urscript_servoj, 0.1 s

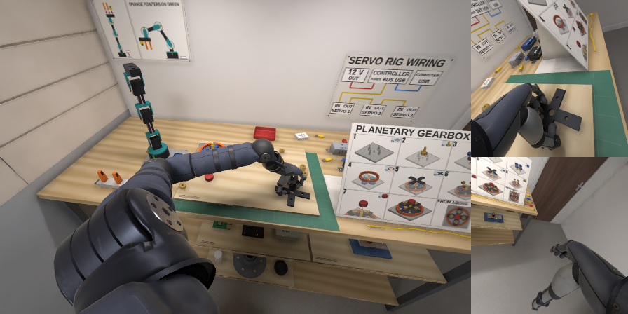R joints 38 123 -29 123 108 -51 18, 387 -434 268, 0 0 -100, 100 0 0, 96, tips 15 -12 123, 21 106 124, 4 106 125, -13 107 122, -28 104 102. L joints 24 58 -28 105 62 -58 22, 534 290 13, -4 -24 -97, -98 19 -1, 29, tips 16 -17 107, 16 -77 108, 6 -44 74, -10 -40 66, -21 -39 60. Torso joints 585. Base. Head 52 40. Camera 101 67 547, 47 60 -64, 79 -62 0
servoj([0.6557, 2.1499, -0.5074, 2.1548, 1.8827, -0.8845, 0.3149]) # right
rq_move(0) # right
set_thumb([0.015, -0.012, 0.123]) # right
set_index([0.021, 0.106, 0.124]) # right
set_middle([0.004, 0.106, 0.125]) # right
set_ring([-0.013, 0.107, 0.122]) # right
set_little([-0.028, 0.104, 0.102]) # right
servoj([0.4276, 1.0151, -0.4955, 1.8410, 1.0860, -1.0051, 0.3848]) # left
rq_move(178) # left
set_thumb([0.016, -0.017, 0.107]) # left
set_index([0.016, -0.077, 0.108]) # left
set_middle([0.006, -0.044, 0.074]) # left
set_ring([-0.010, -0.040, 0.066]) # left
set_little([-0.021, -0.039, 0.060]) # left
set_torso([0.585])
set_base([0.000, 0.000, 0.0000])
set_head([0.9053, 0.6963])

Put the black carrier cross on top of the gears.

servoj([0.6507, 2.1476, -0.5018, 2.1521, 1.8821, -0.8866, 0.3163]) # right
servoj([0.4389, 1.0030, -0.5056, 1.8337, 1.0882, -1.0218, 0.3830]) # left
rq_move(171) # left
set_thumb([0.016, -0.016, 0.106]) # left
set_index([0.014, -0.083, 0.111]) # left
set_middle([0.006, -0.044, 0.073]) # left
set_ring([-0.010, -0.040, 0.065]) # left
set_little([-0.021, -0.039, 0.059]) # left
set_base([0.000, 0.000, -0.0003])
